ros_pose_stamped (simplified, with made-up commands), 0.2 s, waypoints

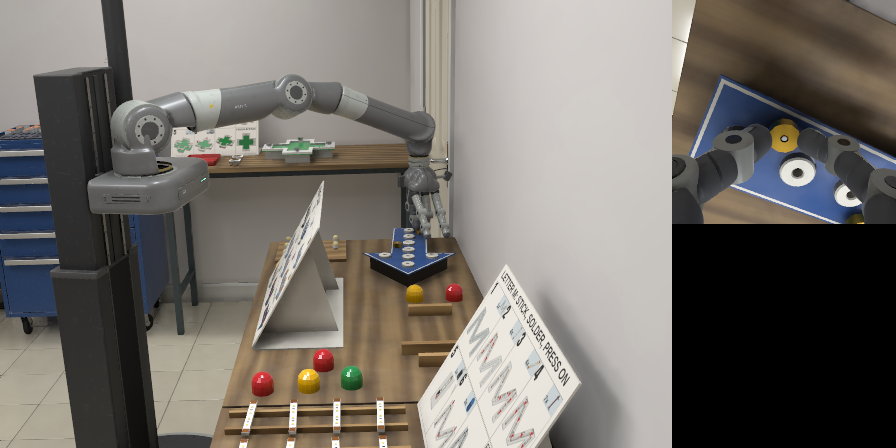R 669 455 70, 1 -2 -100, 50 -87 2, 19, tips 0 -21 175, 30 110 169, 0 21 177, -30 116 164. Base. Camera 872 -1679 700, -20 94 -28, 98 20 -3
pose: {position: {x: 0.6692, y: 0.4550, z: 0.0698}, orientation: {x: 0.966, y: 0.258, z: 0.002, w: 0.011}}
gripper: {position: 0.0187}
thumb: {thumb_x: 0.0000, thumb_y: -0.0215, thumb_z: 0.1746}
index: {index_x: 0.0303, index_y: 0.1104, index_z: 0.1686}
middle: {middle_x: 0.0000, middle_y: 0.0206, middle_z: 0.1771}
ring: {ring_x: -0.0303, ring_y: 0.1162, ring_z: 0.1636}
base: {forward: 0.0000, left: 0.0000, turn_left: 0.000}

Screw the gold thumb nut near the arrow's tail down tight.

pose: {position: {x: 0.6694, y: 0.4540, z: 0.0669}, orientation: {x: 0.999, y: 0.038, z: -0.001, w: 0.017}}
gripper: {position: 0.0039}
thumb: {thumb_x: 0.0000, thumb_y: -0.0108, thumb_z: 0.1710}
index: {index_x: 0.0303, index_y: 0.1097, index_z: 0.1689}
middle: {middle_x: 0.0000, middle_y: 0.0026, middle_z: 0.1699}
ring: {ring_x: -0.0303, ring_y: 0.1082, ring_z: 0.1690}
